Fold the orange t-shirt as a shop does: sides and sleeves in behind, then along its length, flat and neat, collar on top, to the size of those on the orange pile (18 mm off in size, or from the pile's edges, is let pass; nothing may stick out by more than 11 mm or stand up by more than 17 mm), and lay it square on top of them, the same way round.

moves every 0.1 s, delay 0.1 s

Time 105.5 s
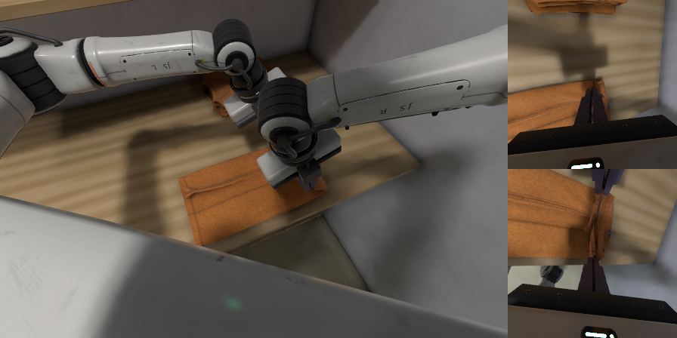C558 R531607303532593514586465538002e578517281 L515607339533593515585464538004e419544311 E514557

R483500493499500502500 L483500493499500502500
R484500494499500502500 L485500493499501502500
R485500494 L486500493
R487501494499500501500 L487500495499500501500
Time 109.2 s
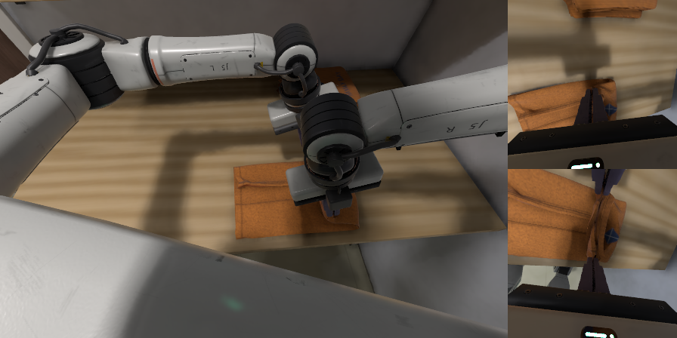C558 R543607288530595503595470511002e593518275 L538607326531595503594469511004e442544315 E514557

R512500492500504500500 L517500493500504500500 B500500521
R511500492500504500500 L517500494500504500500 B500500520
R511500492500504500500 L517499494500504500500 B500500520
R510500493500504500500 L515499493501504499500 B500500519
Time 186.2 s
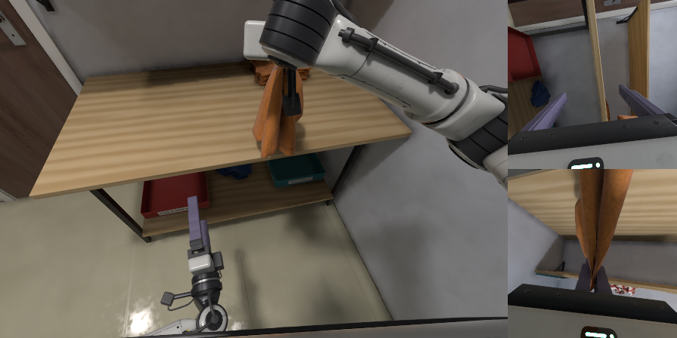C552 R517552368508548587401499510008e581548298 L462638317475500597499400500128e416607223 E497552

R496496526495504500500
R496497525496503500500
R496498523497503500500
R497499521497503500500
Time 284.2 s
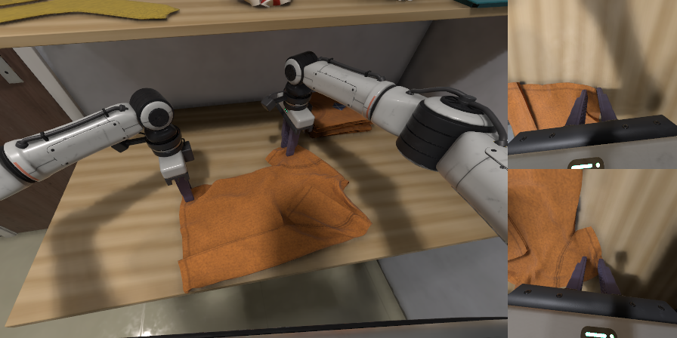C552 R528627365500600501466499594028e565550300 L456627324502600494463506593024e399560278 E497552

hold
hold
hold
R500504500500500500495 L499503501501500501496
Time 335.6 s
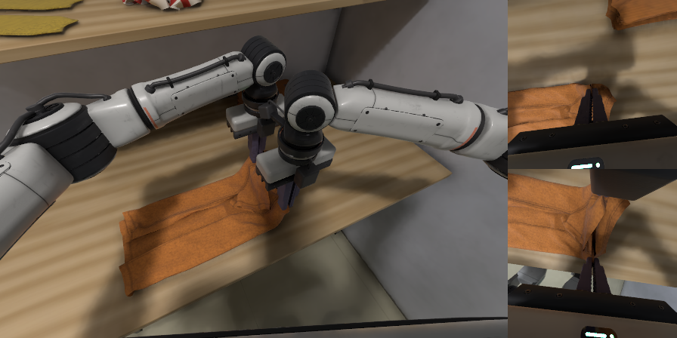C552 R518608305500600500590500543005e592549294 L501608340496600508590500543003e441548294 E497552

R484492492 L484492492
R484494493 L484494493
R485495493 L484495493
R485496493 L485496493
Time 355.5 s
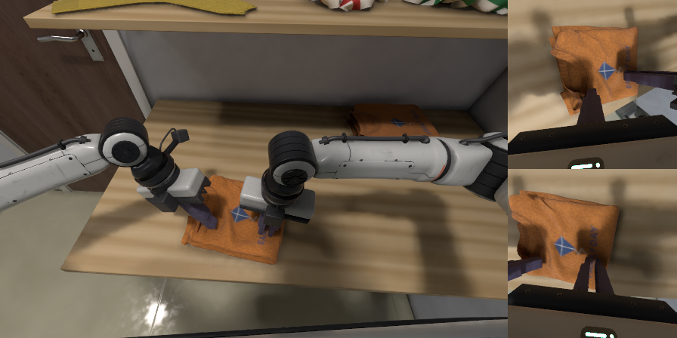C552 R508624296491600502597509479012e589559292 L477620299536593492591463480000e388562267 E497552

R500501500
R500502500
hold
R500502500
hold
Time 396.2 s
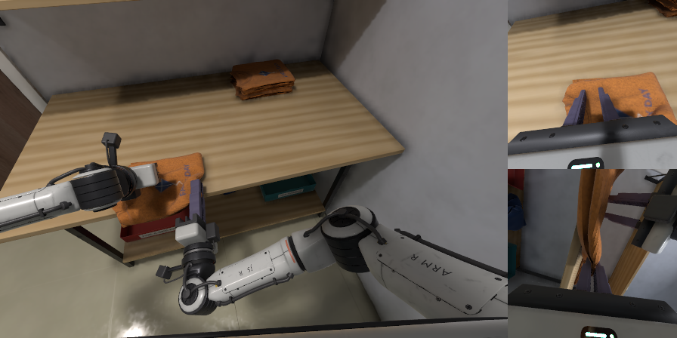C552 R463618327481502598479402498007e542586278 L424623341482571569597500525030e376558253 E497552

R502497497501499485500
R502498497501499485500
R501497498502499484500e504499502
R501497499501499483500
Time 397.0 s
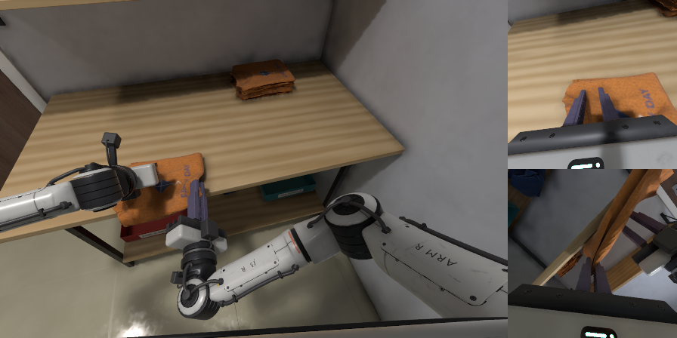C552 R464616325480508598436423493007e543582282 L424623341482571569597500525030e376558253 E497552

R500497500501498482500
R499497499501498482500e499494504
R499497499501499483500e501499501
R500498499500499484500
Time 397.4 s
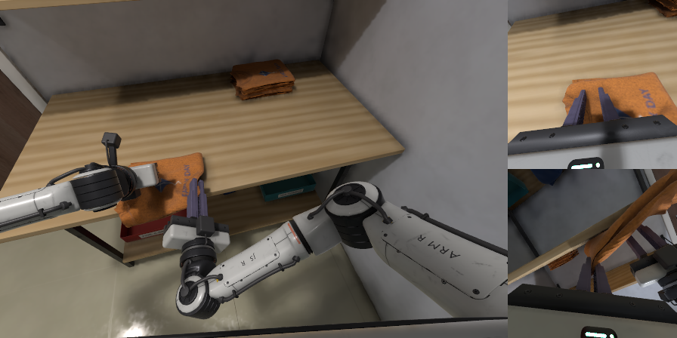C552 R464614325480512597418443490007e543579285 L424623341482571569597500525030e376558253 E497552

R500498499500498484500
R499497500501498484500
R499497500501499485500
R499497499501499486500
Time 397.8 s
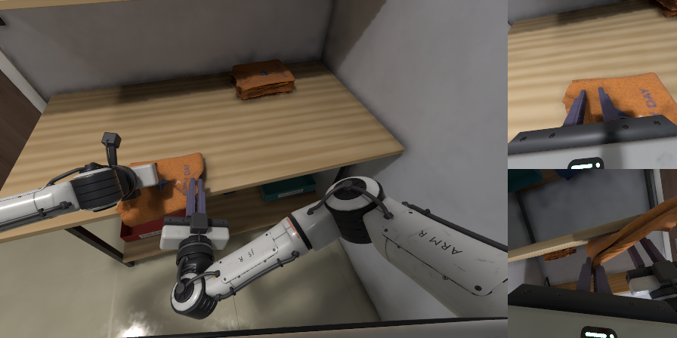C552 R464613325481516597407465487007e542576286 L424623341482571569597500525030e376558253 E497552

R499498499500498486500
R500498499500498487500e499498501
R499498499501499489500e501504497
R500499500501499490500 L499502500500500500500
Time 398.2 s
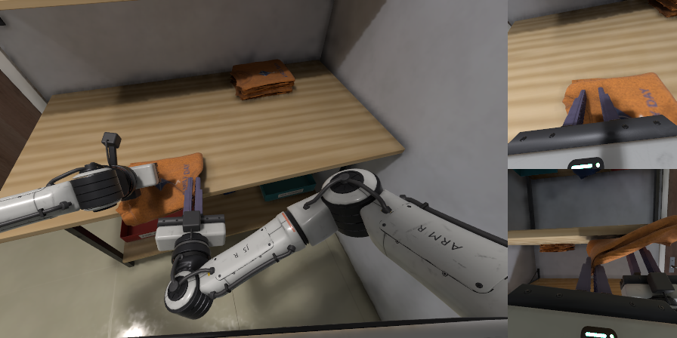C552 R463612324482519597402485485007e540574287 L424623341482571569597500525030e376558253 E497552

R499499500500499491500
R499499500500499492500
R500499500500500495500
hold
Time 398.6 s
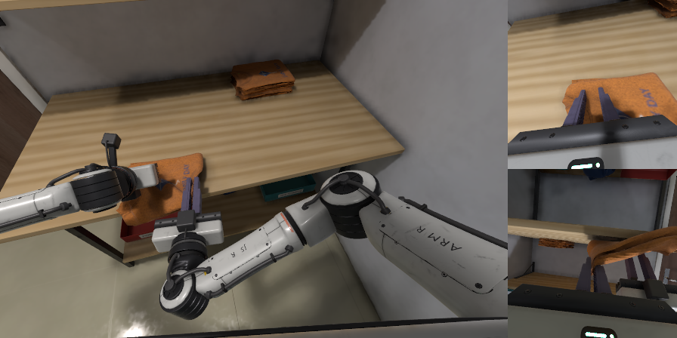C552 R463612324484520597401498483007e540574287 L424623341483570569597500525030e376558253 E497552

hold
hold
R498500500
R497500500
R496500500
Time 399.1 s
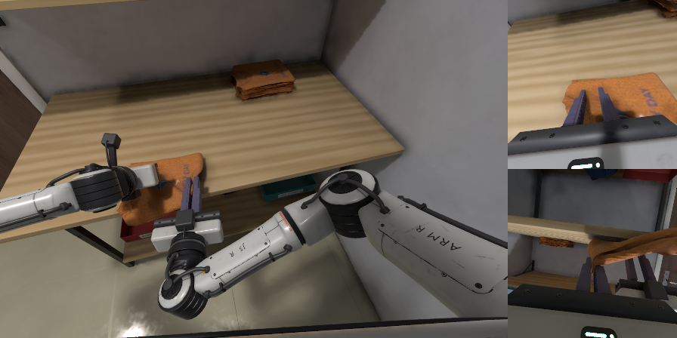C552 R462611325484520597401500484007e539574287 L424623341483570569597500525030e376558253 E497552

R496501501
R496501501
R497500501
R498500501
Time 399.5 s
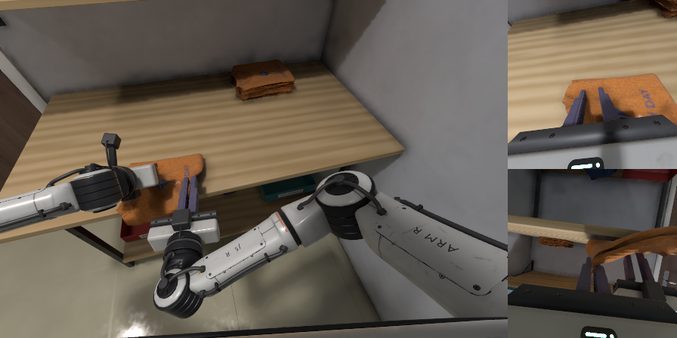C552 R461612325484520597401500484007e538574286 L424623341483570569597500525030e376558253 E497552

hold
hold
hold
hold
L499503500
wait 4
B504500500
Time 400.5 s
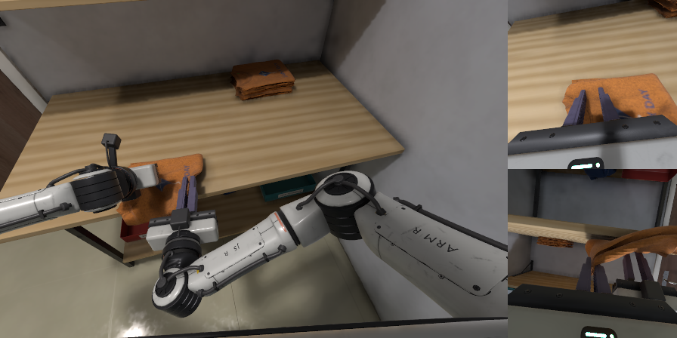C552 R460611325484521597401500484006e537574286 L424623341483570569597500525030e376558253 E497552

B516500500
B531500500
L499504502 B545500500
B552500500
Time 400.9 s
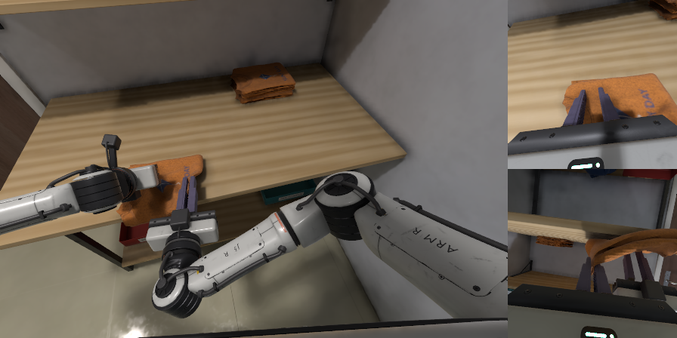C552 R460611325484520597401500484006e537574287 L424624341483570569597500525030e376558253 E497552

B552500500
B545500500
B533500500
B517500500
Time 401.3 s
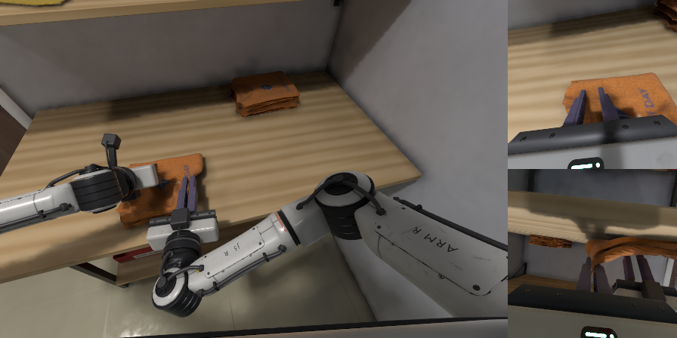C552 R460612325484521597401500484006e537574286 L424624341483570569597500525030e376558252 E497552

hold
hold
hold
hold
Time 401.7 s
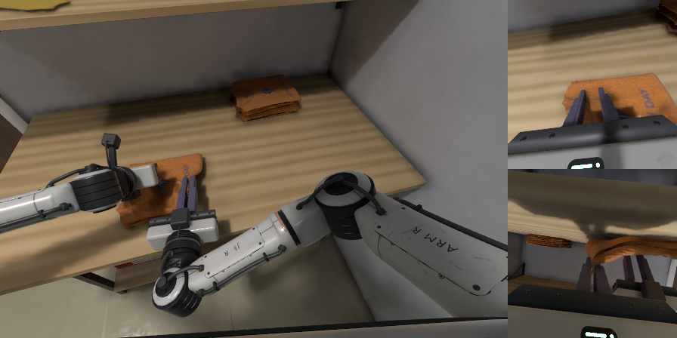C552 R460611325484521597401500484006e537574286 L424623341483570569597500525030e376558253 E497552

hold
L500500500500500500500
hold
B508500500
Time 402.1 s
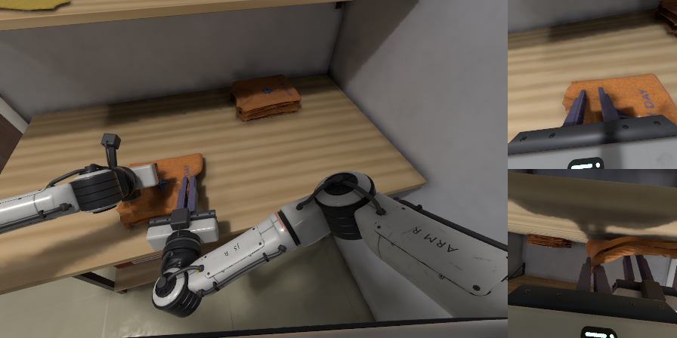C552 R460612325484521597401500484006e537574286 L424623341483570570597499525030e376558252 E497552

B521500500
B536500500
B547500499
B555500499
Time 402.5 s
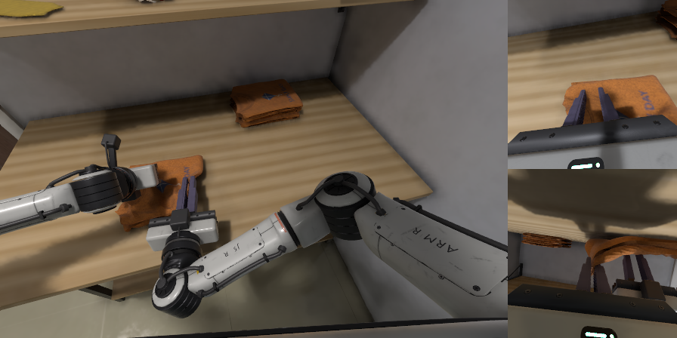C552 R460611325484520597401500484006e537574284 L424623341483570569597500525030e376558250 E497552

B559500499
B558500500
B553500500
B544500500
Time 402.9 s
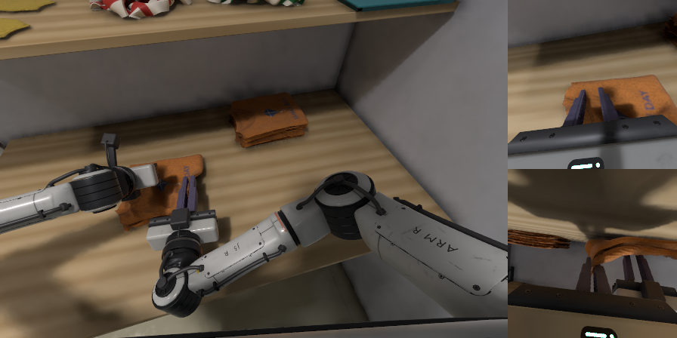C552 R460612325484521597401500484006e538574283 L424623341483570569597500525030e376558249 E497552

B532500499
B517500500
hold
hold
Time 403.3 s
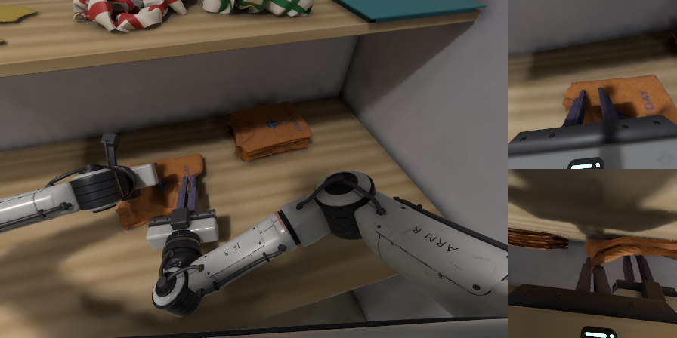C552 R460612325484521597401500484006e537574286 L424623341483570569597500525030e376558252 E497552

hold
hold
hold
hold
R500500504 L500500503
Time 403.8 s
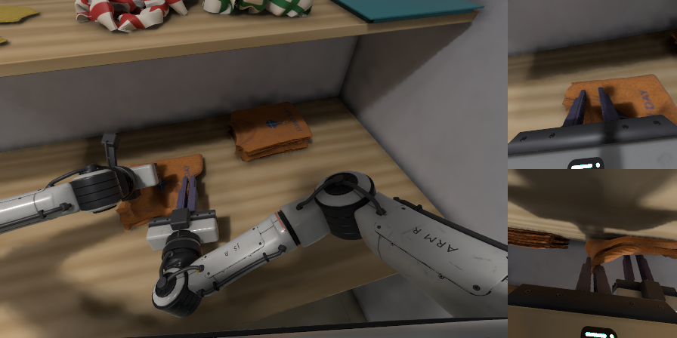C552 R460611325484521597401500484006e537574286 L424623341483570569597500525030e376558253 E497552

R500500508 L499500507
R500500510500499500500 L499500510500499500500
R499500512 L499500512
R499500514500499500500 L499501513500499500500
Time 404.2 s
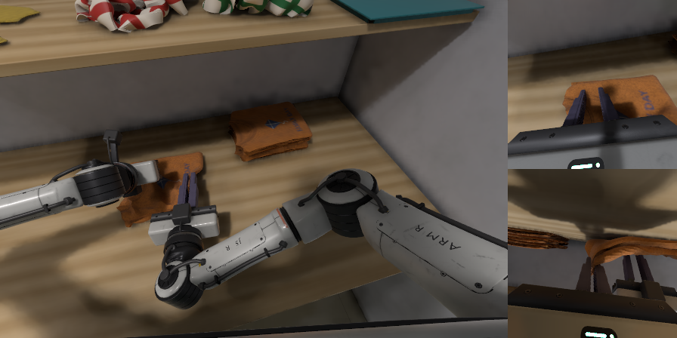C552 R460612328483521596401500483006e538573287 L424623344482570569597500525030e377558254 E497552

R500500514 L498501513500499500500
R499500515500499500500 L498501514500499500500
R499500516500498500500 L498501515500499500500
R499500517 L498501516500498500500
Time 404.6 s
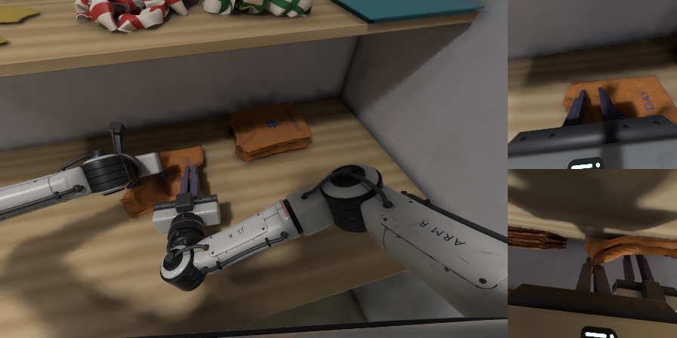C552 R460611335482520596402499482006e540572288 L423623350481570569596500527030e379559257 E497552

R499500517500498499500 L498501516
R499500517 L498501516500499500500
R499500517500499500500 L498501516500499500500
R499500517500499500500 L498501515
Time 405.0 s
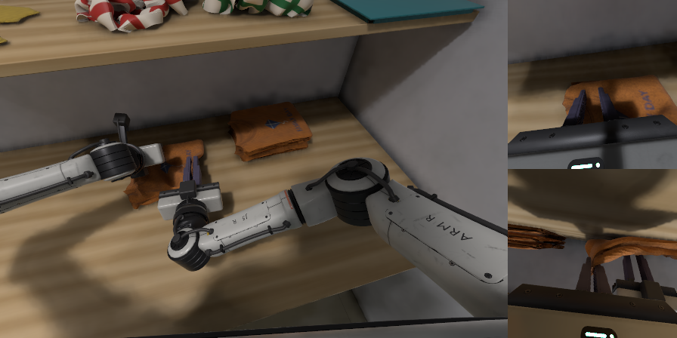C552 R459611342480520596402500480006e541570290 L423623357480570568596500529030e382560261 E497552

R499500517500498500500 L499501515500499500500
R499500516 L498501514501498500500
R499500514500499500500 L498501514
R499500513500499500500 L498501512500499500500
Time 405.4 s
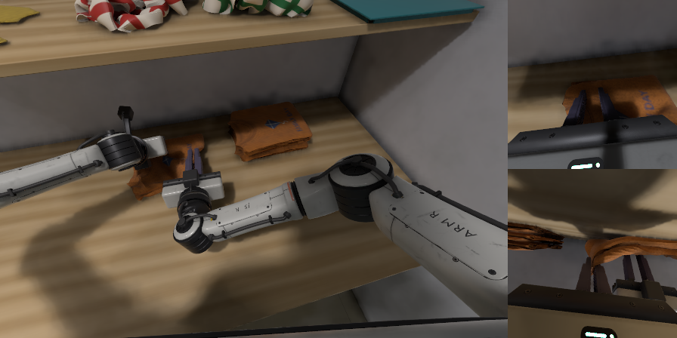C552 R459611350478520595402500478006e542568291 L422623363478570568595499531030e385560264 E497552

R500500512 L499501511
R500501511500499500500 L499501510
R499501508 L499501508500499500500
R500500505 L499501505
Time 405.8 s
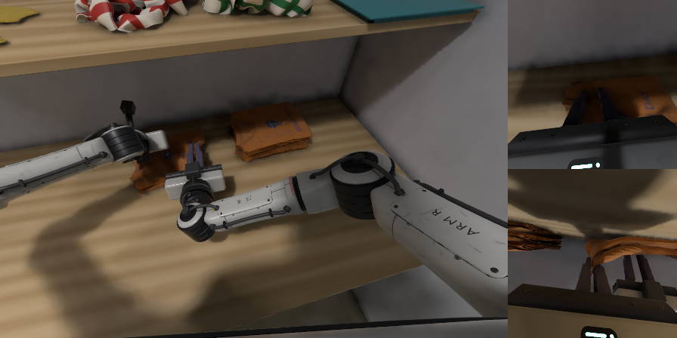C552 R459612355477520595403500477006e543568291 L421623368478570568595499532030e387561267 E497552

hold
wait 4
R500500499
hold
hold
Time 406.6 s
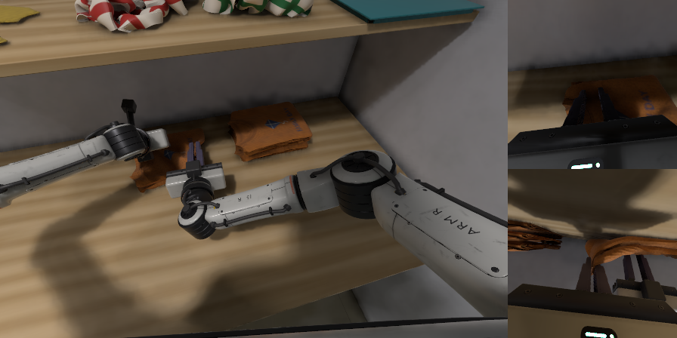C552 R459611355477520595403499477006e543567292 L421623369478570568595499532030e388561268 E497552

hold
L500497500500501501500
L501493499
L502489500500501500500
L503487500499502500535
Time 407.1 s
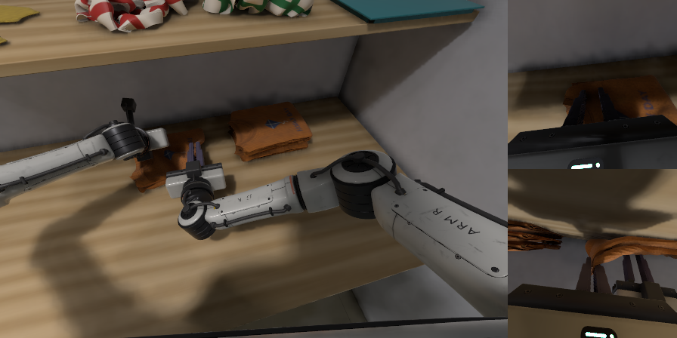C552 R459611355477520595403500477006e543567291 L422622368478570568595500531030e388560267 E497552

R500499500 L504487500
R499498500501499500500 L505486501500502500500
R499497500502499500500 L506486502500502501500
R499496500503499500500 L506486502
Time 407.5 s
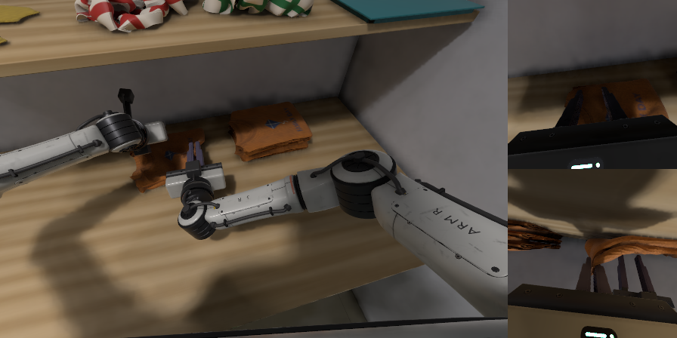C552 R458611355476520595403500476006e543567292 L423616368480570568596500529058e387558268 E497552

R498496500503500501500 L509486503500500502500
R498496500503500501500 L511485504500500503500
R498495499504499500500 L513486505500500503500
R498495500504499500500 L515486506500500503500
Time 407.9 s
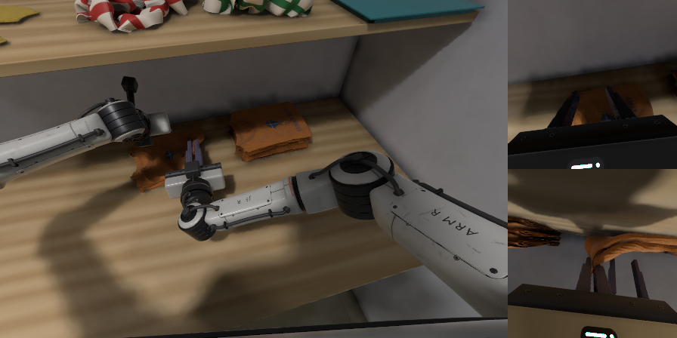C552 R458609355476515596403500476006e542568291 L427610370478570568596503528065e389556271 E497552

R498495500504499501500 L516488507500500504500
R498494500504500501500e496498500 L516491507500500504500
R498494500504500501500e496497500 L515493506500500504500
R497494500504499501500 L514495506500500505500
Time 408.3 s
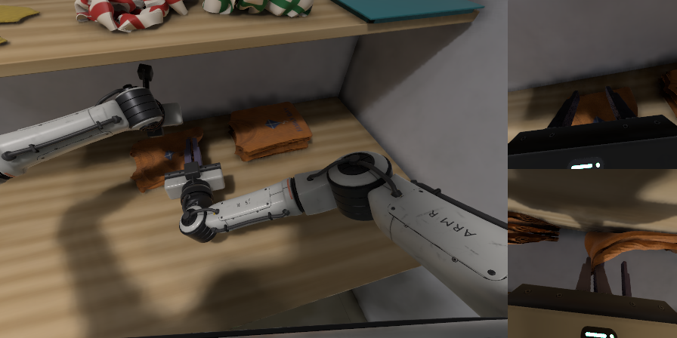C552 R457607355475509596403500475006e541567291 L434604373474568568596508528065e395554277 E497552

R498495500504499501500 L514496506499500505500
R498495500503500501500 L514497506498500505500
R498495500503500501500 L514498505498500505500
R498495500503499500500 L513498505499500505500
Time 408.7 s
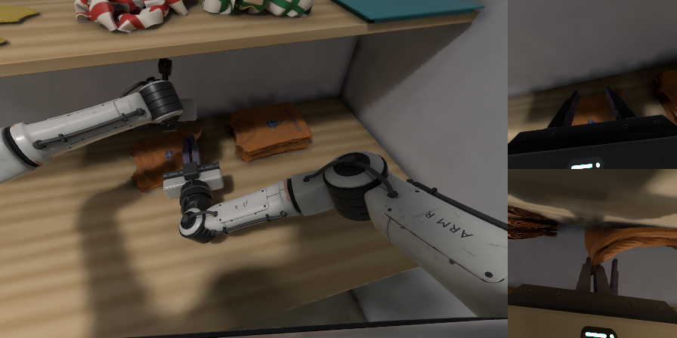C552 R456604355474503597403500474006e540567291 L440603375469568567595516528065e403554282 E497552

R499496500503499500500 L512498505499500505500
R499496500503500501500 L511499504499500504500
R499497499503500501500 L510499504499500504500
R499497499 L508499503499500503500
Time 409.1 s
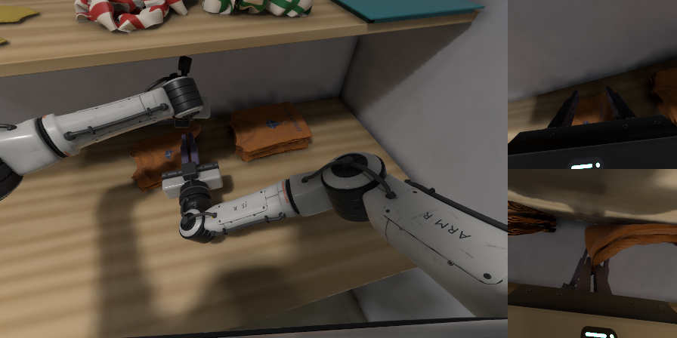C552 R455603355474499596404500474006e539568290 L445602377464566566593523527065e411553287 E497552

L505500502
hold
R499500500
hold
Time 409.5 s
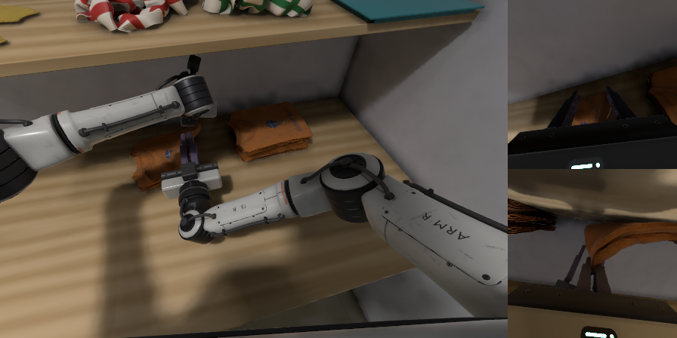C552 R455602355473497596404500473006e539568290 L448602378462566565593526527065e414553288 E497552

hold
hold
L500500499
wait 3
L503501499498501502491
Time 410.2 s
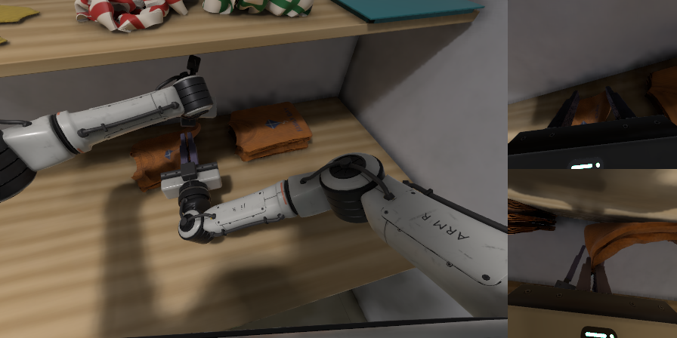C552 R455602355473497596404500473006e539568290 L448602378462566565593526527065e414553288 E497552

L506501498495503504500
L508501498494504505500
L508501497493504505500
L509503497492504506500
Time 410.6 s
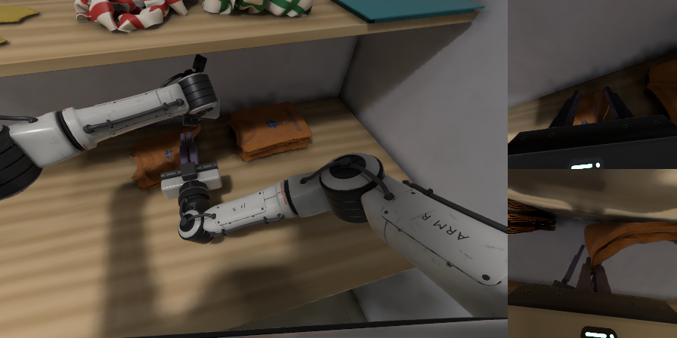C552 R455602355473497596404500473006e539568290 L450602377461568562592532522056e416552289 E497552

L509504498491504506500
L508504498490505507500
L507505498490505507500
L506506498489505508500
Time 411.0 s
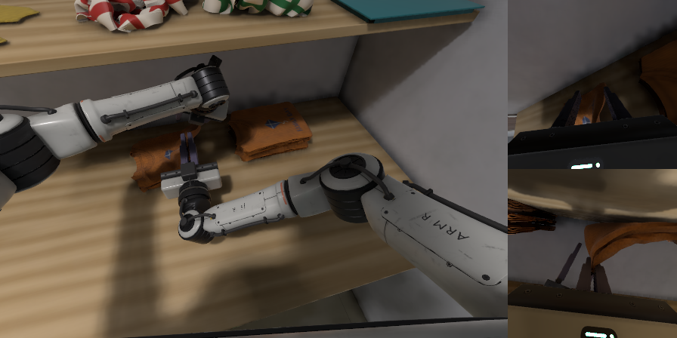C552 R455602355473497596404500473006e539568290 L453604376459572556590543511056e423550292 E497552

L505507498489506508500
L504507498489506508500
L502507498489506508500
L501507499491505506500
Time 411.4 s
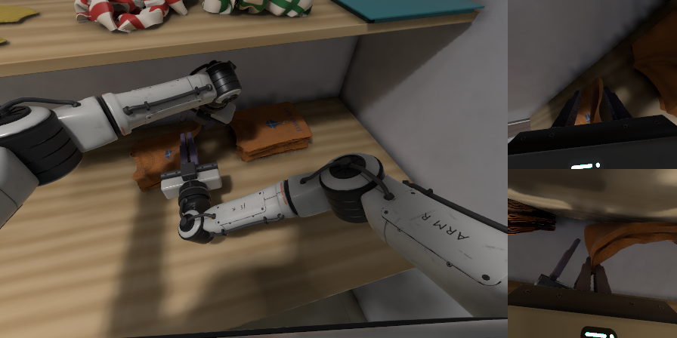C552 R455602355473497596404500473006e539568290 L456607375454575547584554495056e431549293 E497552

L500508499493503504500
L499509501496502503500
L498510502
L497510503
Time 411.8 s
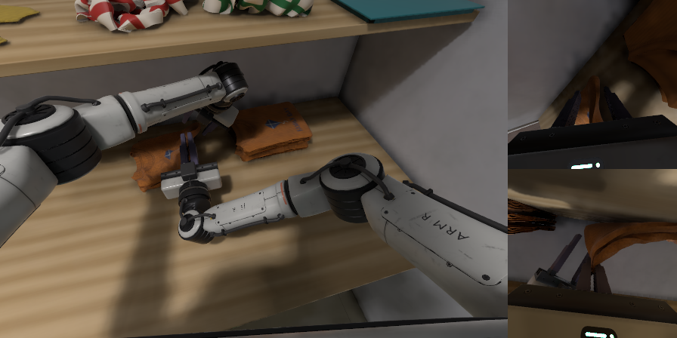C552 R455602355473497596404500473006e539568290 L455610375450577541579559485056e437549294 E497552

L496511503
L496511504
L496510504
L496508503
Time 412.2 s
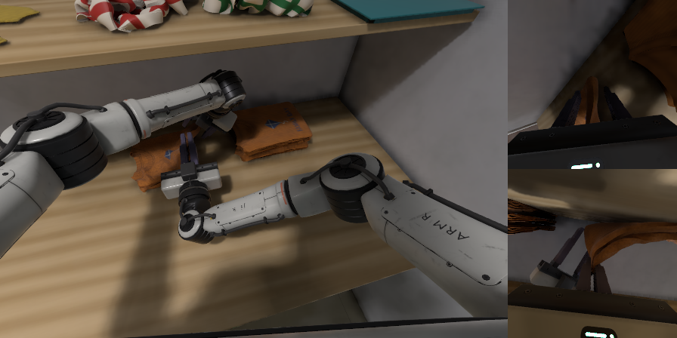C552 R455602355473497596404500473006e539568290 L454615377450577541579560484056e438551293 E497552

L496507503
L497504502
hold
hold
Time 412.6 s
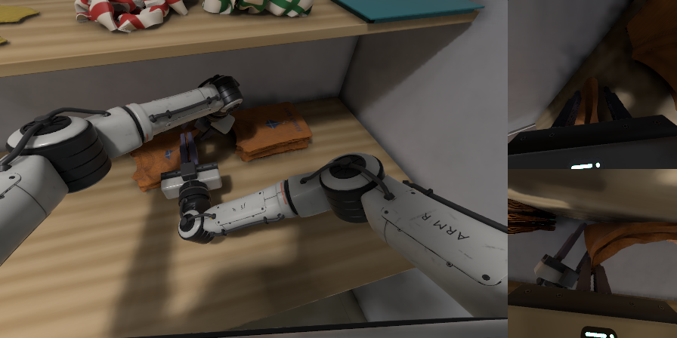C552 R455602355473497596404500473006e539568290 L452618378450576541579560484056e439553293 E497552

hold
L500500500500500500480
hold
hold
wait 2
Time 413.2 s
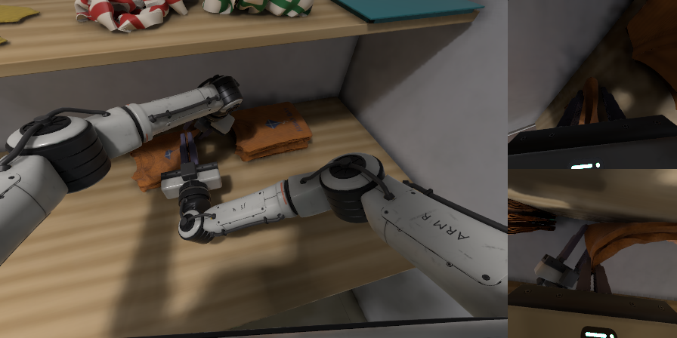C552 R455602355473497596404500473006e539568290 L452618378450576541579560484036e439553293 E497552

hold
L500500499500500500484
hold
hold
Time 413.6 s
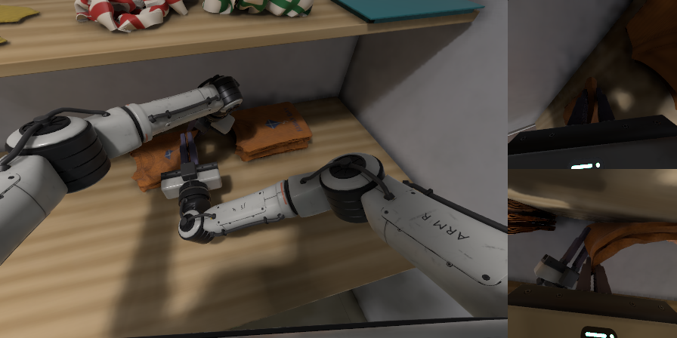C552 R455602355473497596404500473006e539568290 L452618378450576541579560484020e439553293 E497552

hold
L500500500500500500490
L500500500500500500490
L500500500500500500495
L500500500500500500495
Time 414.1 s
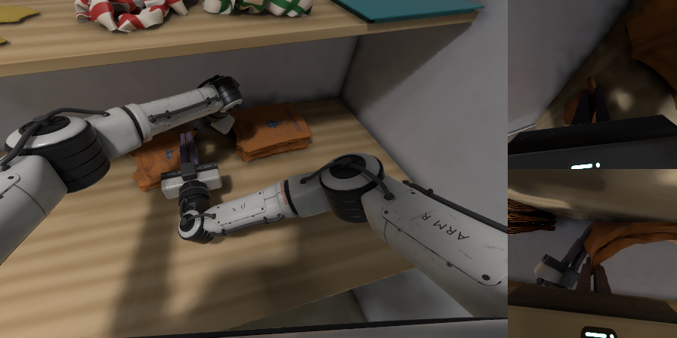C552 R455602355473497596404500473006e539568290 L452618378450576541579560484011e438553293 E497552

hold
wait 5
R501500500 L500499501502499498500
R502499500 L501497501504498496500
R502499501 L501496501504498495500
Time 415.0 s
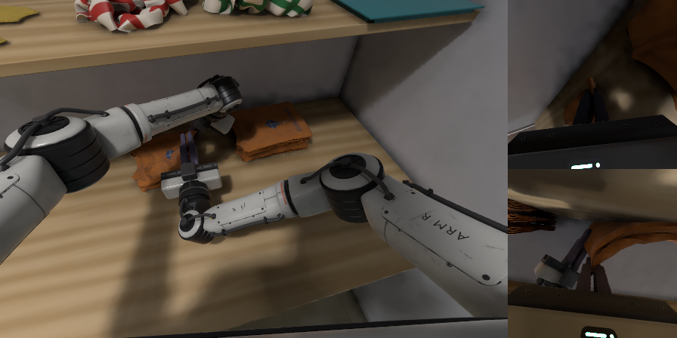C552 R455602355473497596404500473006e539568290 L452618378451576542580559486008e438553293 E497552

R502499501 L501496502504498495500
R503499501 L501495502505498495500
R503499500 L501495502506497494500
R503499501500499499500 L501495502507497493500e485496499
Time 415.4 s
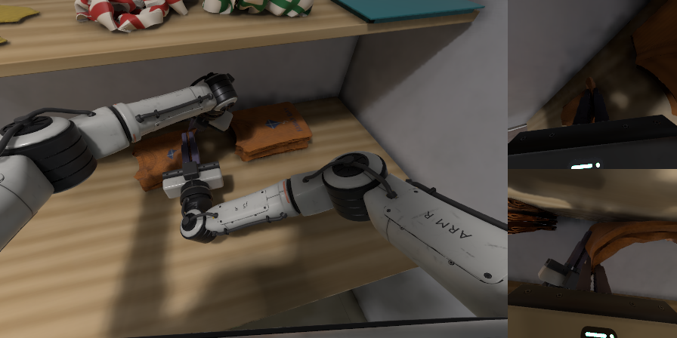C552 R456601355473497596404500473006e540567291 L453616378456577546584553492007e433552293 E497552

R504498501 L501495502507497493500e486497499
R504498501 L501493502507496493500
R503499501 L501493502507496492500
R504499501 L501494503508496492500
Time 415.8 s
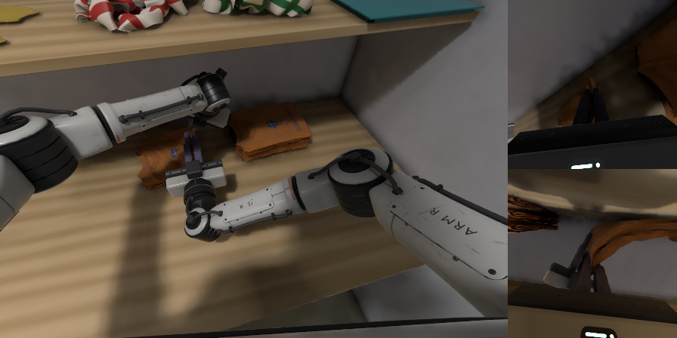C552 R458601356472498596404501472006e542566292 L453613379461576552590544502007e427552292 E497552

R504499501 L501494503508496492500
R504499501 L502493503508496491500
R504499500499499500500 L502493502508496491500
R504498500 L501494502508496492500
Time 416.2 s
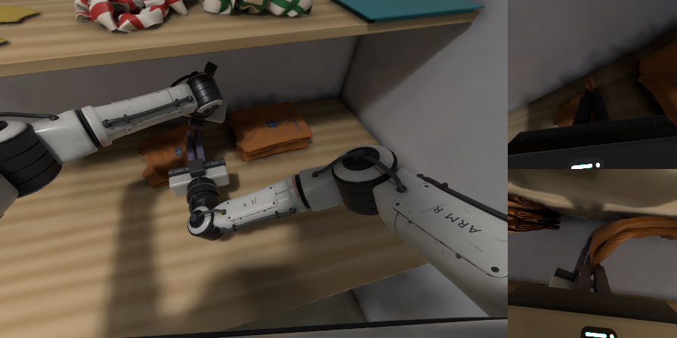C552 R459600356472498596404501472006e544566292 L454610380468574559594532512007e421553290 E497552

R503498501 L502494503508497492500
R503499502 L501494503507497492500
R503499501 L501494502507496493500
R503498500 L501494502507496493500
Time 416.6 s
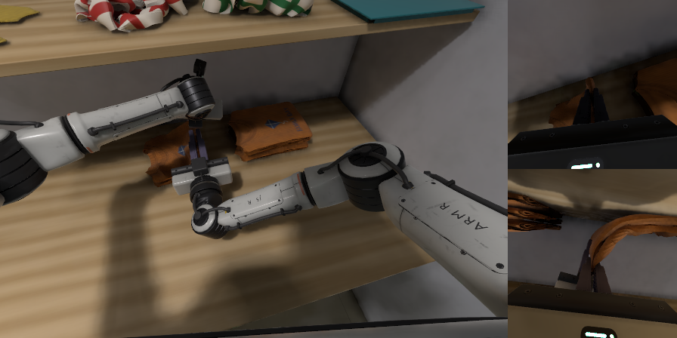C552 R461600356472499596404500472006e546565293 L455608382473571565596518520007e416554288 E497552

R503498500 L501494502506497494500
R503499501 L501495502505497494500
R503500501499500500500 L501496502505498495500
R502500501 L501497501505498495500
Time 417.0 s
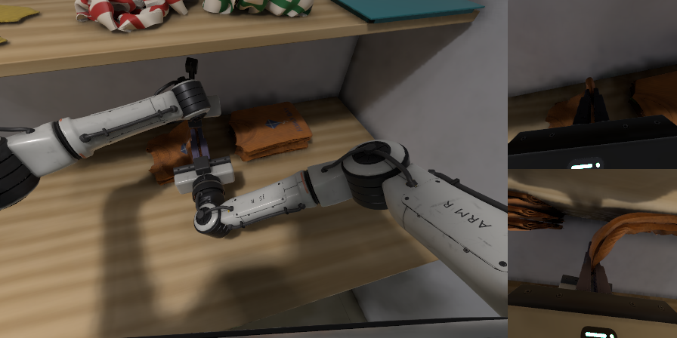C552 R462599357472499596404500472006e548565294 L455605382476567570596507526007e413556287 E497552

R502499500 L500497501504498496500
L500498501
L501499501501500499500
hold
